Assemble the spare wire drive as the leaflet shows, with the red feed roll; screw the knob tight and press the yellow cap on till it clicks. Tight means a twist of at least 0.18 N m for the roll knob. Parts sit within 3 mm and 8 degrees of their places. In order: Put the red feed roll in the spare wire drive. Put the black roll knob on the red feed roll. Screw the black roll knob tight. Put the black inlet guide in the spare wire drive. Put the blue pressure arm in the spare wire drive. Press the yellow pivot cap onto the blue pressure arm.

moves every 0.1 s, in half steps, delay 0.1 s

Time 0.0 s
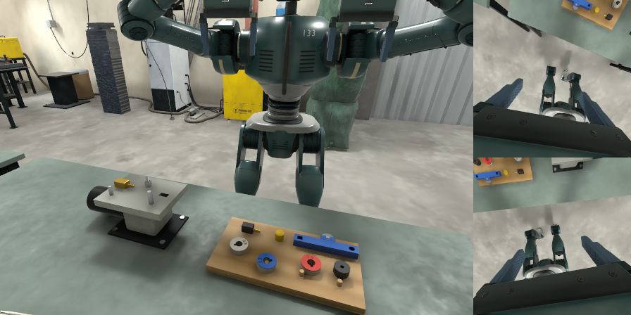C527 R491516430500600500402500520110e428495452 L567518418500600500402500520110e635497414

hold
B502502501
B506507502
B512513505
B518520507
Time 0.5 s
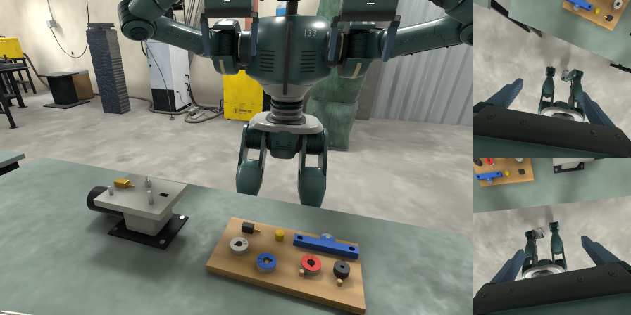C527 R493516429500600500402500519110e429495450 L569518417500600500402500520110e636497413

B523526509
B528531511
B531534512
B532536513
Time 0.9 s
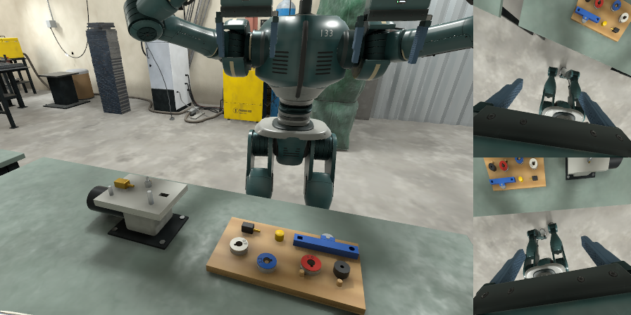C527 R504516415500600500401500517110e438495437 L580518405500600500401500517110e646497404

B532536513
B532536513
B530534512
B527530511
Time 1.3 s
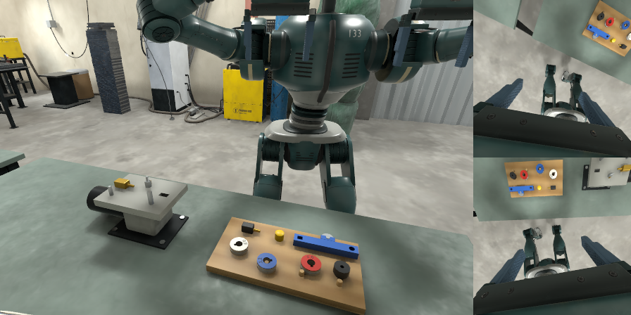C527 R519516398500600500401500513110e453495417 L596518391500600500401500513110e662497392

B523525510
B518520508
B512514505
B506507502
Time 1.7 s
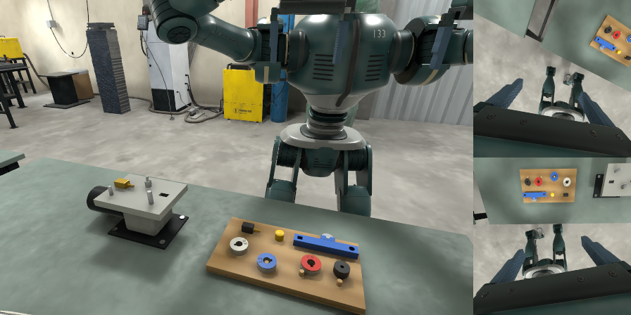C527 R530516386500600500401500510110e464495402 L607518381500600500401500511110e674497384

hold
hold
hold
hold
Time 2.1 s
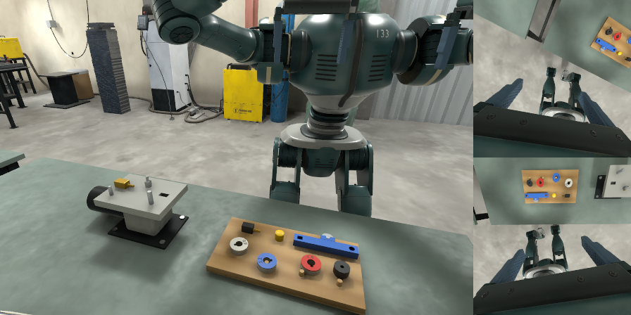C527 R531516385500600500401500510110e466495400 L608518381500600500401500510110e675497383

R500512484500500500495e497498503
R500530466500500500485e494496508
R499556442e493490512
R498576421500502500485e495490509
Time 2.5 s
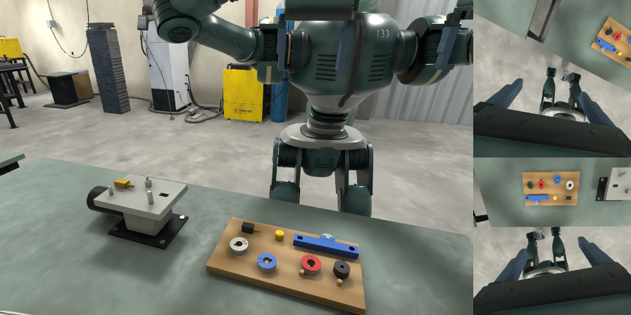C527 R531520381500600500401500510095e465494401 L608518380500600500401500510110e675497383

R495588408e502508494
R495596405498504499484e509530479
R495604408498506499500
R497608412500508500480
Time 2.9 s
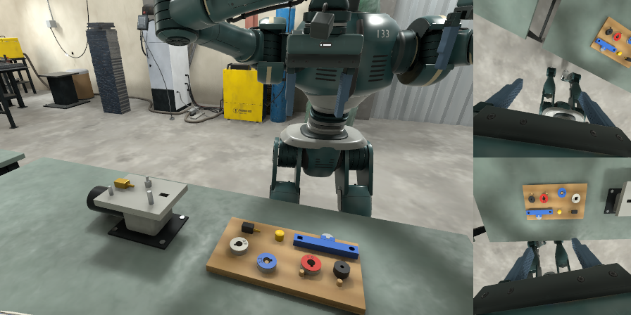C527 R530538362500600500401500512071e466496400 L608518380500600500401500510110e675497383

R498610418499510502500
R498610423497512500484
R498616433497514500500
R498622446498512499500
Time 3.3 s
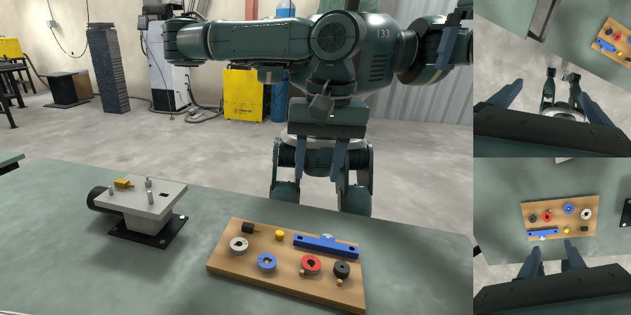C527 R529561346500600500402499520046e470507393 L608518380500600500401500510110e675497383

R499624463498510499500
R500618474498508499500
R500590487
R502560494e508520496
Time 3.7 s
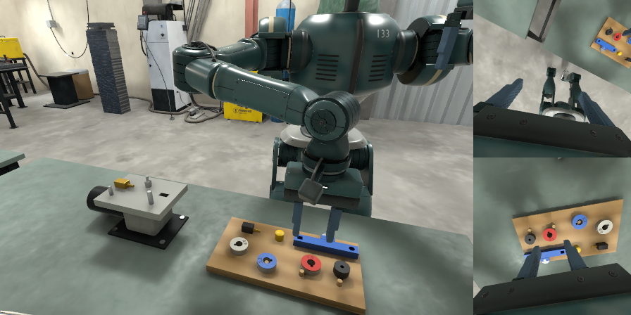C527 R529586338500600500404500526046e475519390 L608518380500600500401500510110e675497383

R503532500e504508498
R503516500
hold
hold
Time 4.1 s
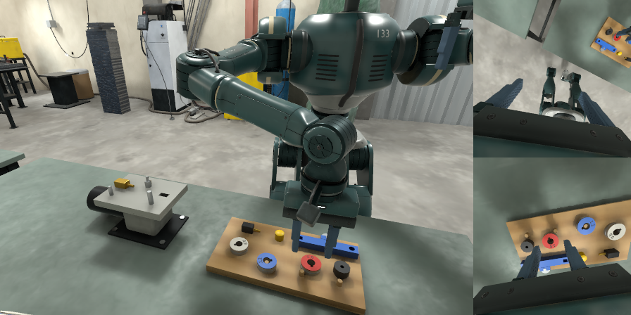C527 R529592338500600500404500526046e476522389 L608518380500600500401500510110e675497383

R500500500
hold
R500502500
R503514497
R505528497
R505538497
R504538498
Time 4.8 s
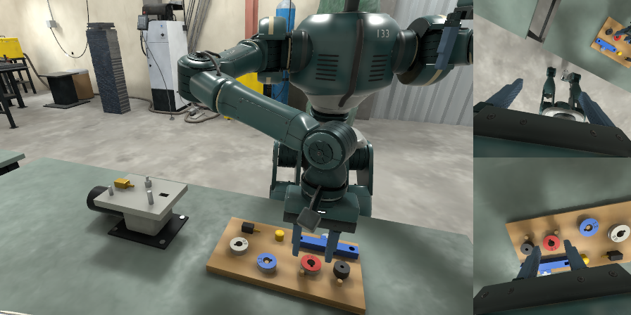C527 R530595338500600500404500527046e477523389 L608518380500600500401500510110e675497383

R501528498
R500516500500500500460
R500506500500500500460
R500502500500500500460
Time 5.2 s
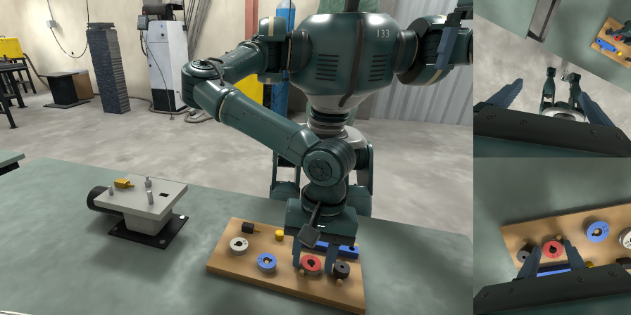C527 R530600337500600500404500526044e478526389 L608518380500600500401500510110e675497383

R500500500500500500464
R500496500
R500480500
R496458502500504500500
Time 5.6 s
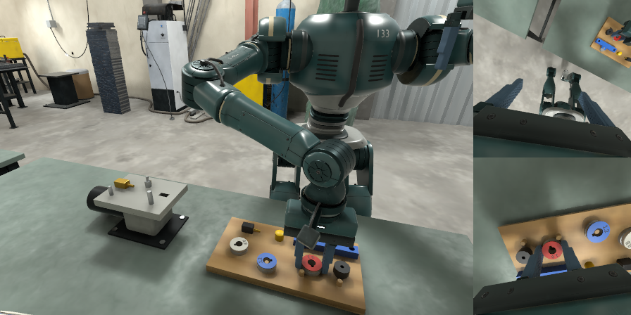C527 R530601337500600500404500526036e478526389 L608518380500600500401500510110e675497383

R478432511500526500500
R457418521500552500500
R436422530500578500500
R425438534502590501500
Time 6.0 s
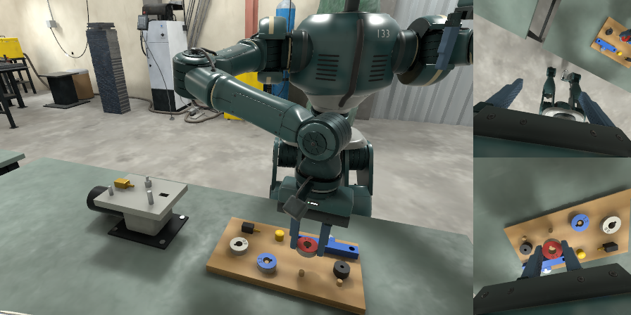C527 R526588339500600500410500544036e473521392 L608518380500600500401500510110e675497383

R435456529502580501500
R455472523500558500500
R478488511500530500500
R492496504
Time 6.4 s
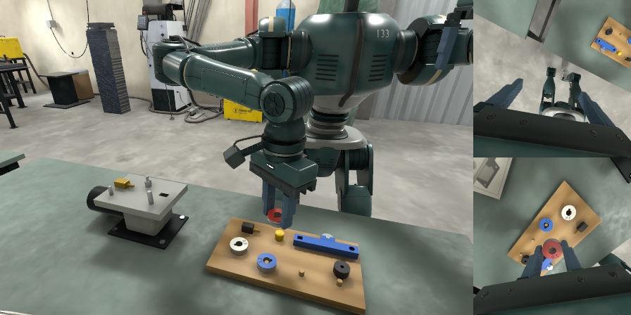C527 R513578345500600500446500584036e462516400 L608518380500600500401500510110e675497383

hold
R500500500500500500500
R497498500500504500500
R484492507500522500500
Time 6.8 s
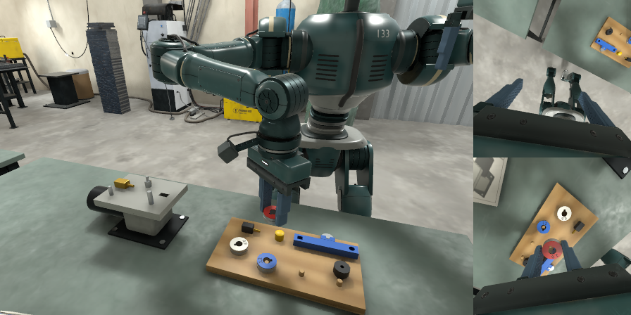C527 R512578346500600500450500586036e461516401 L608518380500600500401500510110e675497383

R466482516500546500500
R444476527500576500500e464482543
R428474534500596500500
R420472538500608500500
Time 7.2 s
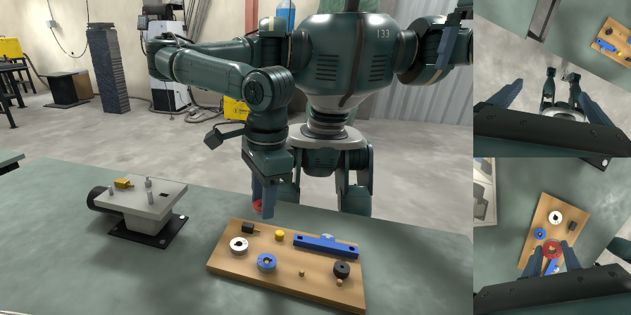C527 R506575349500600500478500598036e457514406 L608518380500600500401500510110e675497383

R418472536500610500500
R421476536503612500500
R420476538503612500500
R417476541500610500500
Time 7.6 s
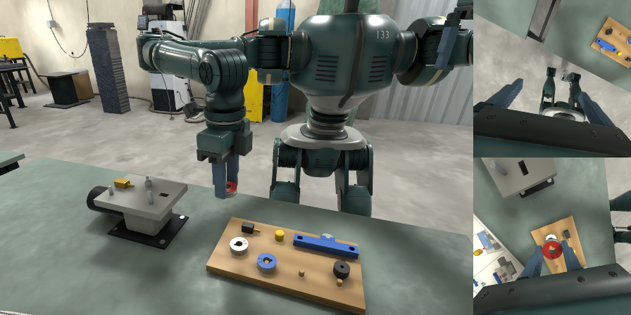C527 R489570357500600500554500584036e448513420 L608518380500600500401500510110e675497383

R413478542499610502500e472492575
R409482544502610501500
R401486545502610501500
R392494549500608500500
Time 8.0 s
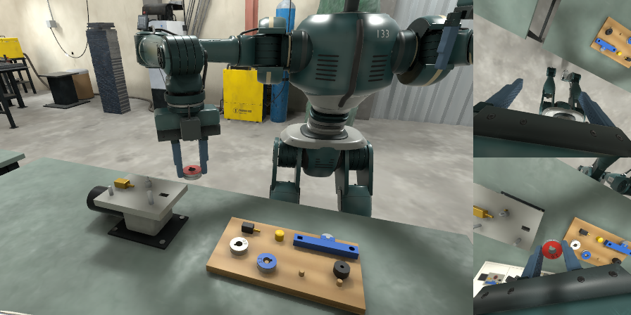C527 R471565365500600500598500521036e442512435 L608518380500600500401500510110e675497383

R391502550500598500500
R410520540502562501500
R437534526502524501500
R467532512
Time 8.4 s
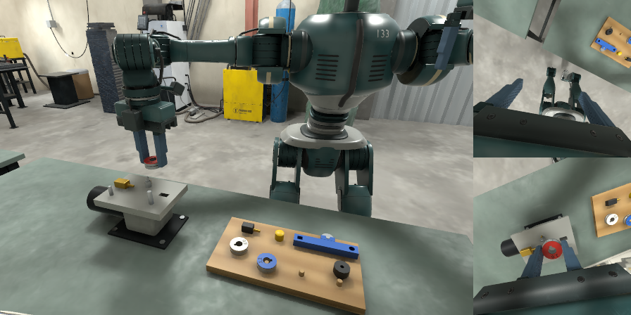C527 R449566375501600500590499457036e439514449 L608518380500600500401500510110e675497383

R488520505
R500508500
R503504500
hold
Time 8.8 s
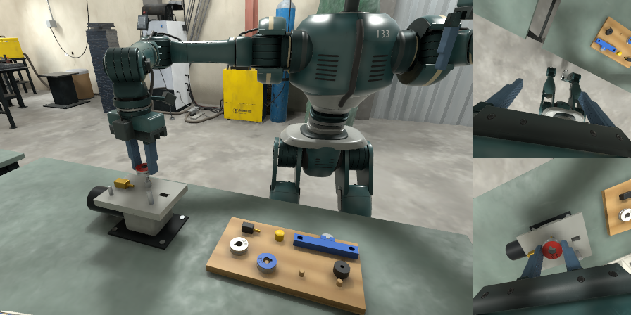C527 R445571377500600500589500455036e439515452 L608518380500600500401500510110e675497383

hold
hold
R503506500500504500500
R503516500500506500500
R502524501
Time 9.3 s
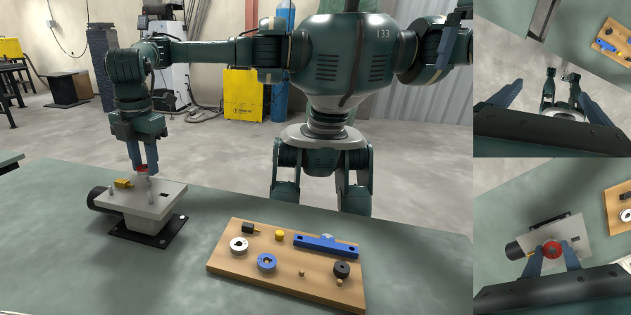C527 R446571377500600500589500455036e439515451 L608518380500600500401500510110e675497383

R502526501
R502524501
R500520500
R500516500
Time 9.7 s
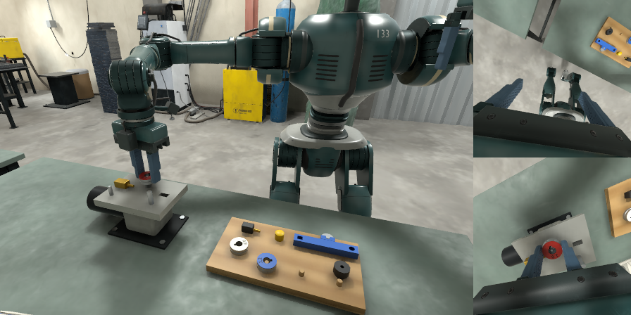C527 R446576377500600500588500453036e439515451 L608518380500600500401500510110e675497383

R499520502
R499520502
hold
R502508501
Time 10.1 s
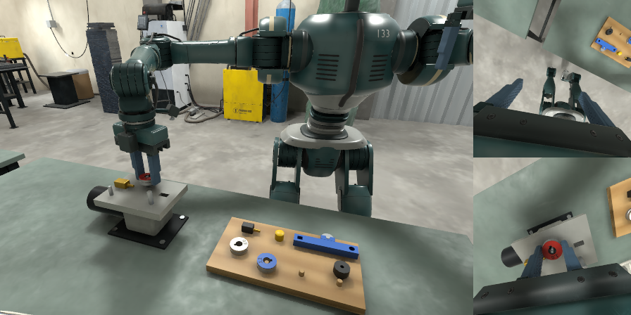C527 R446578377500600500588500453036e439516452 L608518380500600500401500510110e675497383

hold
hold
R503504500
R503510500500500500515
